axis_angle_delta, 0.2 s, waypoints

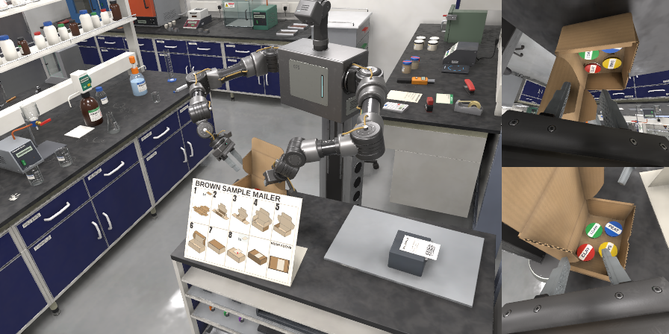R 493 -83 1044, -28 62 -73, 88 47 7, 53. L 486 113 1041, -23 -65 -73, 92 -39 6, 48. Base. Camera 1415 1117 1995, -53 -65 -54, -73 68 -9

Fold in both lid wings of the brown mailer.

right position: 0.1 0.1 -0.2; rotation: 0.13 0.03 -0.99 1.9; gripper: 5.1
left position: 0.1 -0.1 -0.2; rotation: -0.26 0.01 0.97 1.9; gripper: 5.3
base: 0.0 0.0 0.0
